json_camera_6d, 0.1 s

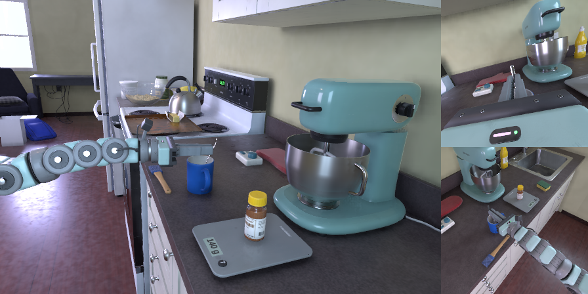R -36 7 867, 96 -1 27, 26 31 -91, 7. Base. Camera 406, 5 -95 -31
{"arm": {"position": [-0.036, 0.007, 0.867], "rotation": [0.072, -0.950, -0.304, 0.258, 0.312, -0.914], "gripper": 0.007}, "base": [0.000, 0.000, 0.000]}

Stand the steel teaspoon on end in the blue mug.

{"arm": {"position": [-0.036, 0.018, 0.871], "rotation": [0.073, -0.950, -0.303, 0.260, 0.312, -0.914], "gripper": 0.000}, "base": [0.000, 0.000, 0.000]}
